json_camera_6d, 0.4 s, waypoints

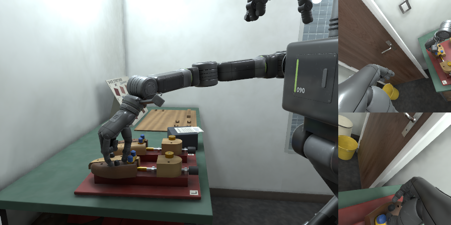R -146 133 625, 1 98 21, -75 15 -64, 16, tips 15 25 124, 15 67 125, 7 45 69, -10 41 62, -22 40 56. L 197 -173 394, 0 98 22, 97 -5 24, 96, tips 15 12 123, 21 -106 124, 4 -106 125, -13 -107 122, -28 -104 102. Base. Camera 361, 0 -98 -22
{"right": {"position": [-0.146, 0.133, 0.625], "rotation": [0.661, 0.150, -0.735, -0.750, 0.149, -0.644], "gripper": 0.016, "thumb": [0.015, 0.025, 0.124], "index": [0.015, 0.067, 0.125], "middle": [0.007, 0.045, 0.069], "ring": [-0.010, 0.041, 0.062], "little": [-0.022, 0.040, 0.056]}, "left": {"position": [0.197, -0.173, 0.394], "rotation": [-0.248, -0.215, 0.944, 0.969, -0.054, 0.243], "gripper": 0.096, "thumb": [0.015, 0.012, 0.123], "index": [0.021, -0.106, 0.124], "middle": [0.004, -0.106, 0.125], "ring": [-0.013, -0.107, 0.122], "little": [-0.028, -0.104, 0.102]}, "base": [0.000, 0.000, 0.000]}

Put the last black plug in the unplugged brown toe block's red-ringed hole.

{"right": {"position": [-0.146, 0.099, 0.618], "rotation": [0.661, 0.150, -0.735, -0.750, 0.153, -0.643], "gripper": 0.016, "thumb": [0.015, 0.025, 0.125], "index": [0.015, 0.066, 0.125], "middle": [0.006, 0.044, 0.073], "ring": [-0.010, 0.041, 0.065], "little": [-0.022, 0.040, 0.058]}, "left": {"position": [0.197, -0.173, 0.394], "rotation": [-0.248, -0.216, 0.944, 0.969, -0.054, 0.243], "gripper": 0.096, "thumb": [0.015, 0.012, 0.123], "index": [0.021, -0.106, 0.124], "middle": [0.004, -0.106, 0.125], "ring": [-0.013, -0.107, 0.122], "little": [-0.028, -0.104, 0.102]}, "base": [0.000, 0.000, 0.000]}
